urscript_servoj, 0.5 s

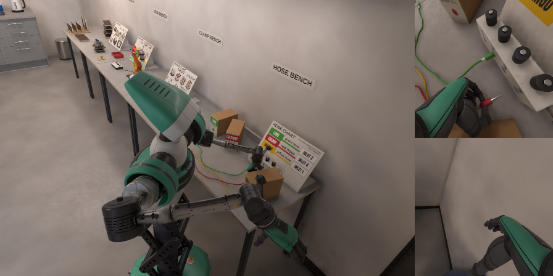R joints -9 120 29 98 108 -67 23, 476 -361 554, 0 0 -100, 100 0 0, 96, tips 15 -12 123, 21 106 124, 4 106 125, -13 107 122, -28 104 102. L joints 6 43 -5 82 34 -85 146, 427 476 44, 52 -19 -83, 66 -53 53, 2, tips 18 -34 106, 18 -57 108, 6 -45 63, -10 -43 56, -22 -41 51. Torso joints 413. Base. Camera 352 -849 1259, -17 79 -59, 97 25 6
servoj([-0.1634, 2.0889, 0.5059, 1.7065, 1.8903, -1.1668, 0.3960]) # right
rq_move(0) # right
set_thumb([0.015, -0.012, 0.123]) # right
set_index([0.021, 0.106, 0.124]) # right
set_middle([0.004, 0.106, 0.125]) # right
set_ring([-0.013, 0.107, 0.122]) # right
set_little([-0.028, 0.104, 0.102]) # right
servoj([0.1029, 0.7469, -0.0955, 1.4274, 0.5913, -1.4796, 2.5529]) # left
rq_move(250) # left
set_thumb([0.018, -0.034, 0.106]) # left
set_index([0.018, -0.057, 0.108]) # left
set_middle([0.006, -0.045, 0.063]) # left
set_ring([-0.010, -0.043, 0.056]) # left
set_little([-0.022, -0.041, 0.051]) # left
set_torso([0.413])
set_base([0.000, 0.000, 0.0000])

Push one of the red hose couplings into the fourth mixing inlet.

servoj([-0.1654, 2.0897, 0.5064, 1.7046, 1.8917, -1.1664, 0.3950]) # right
servoj([0.1475, 0.7272, -0.1204, 1.3736, 0.5672, -1.4654, 2.5535]) # left
rq_move(255) # left
set_thumb([0.020, -0.050, 0.097]) # left
set_index([0.022, -0.040, 0.097]) # left
set_little([-0.021, -0.040, 0.052]) # left
set_base([0.000, 0.000, -0.0007])
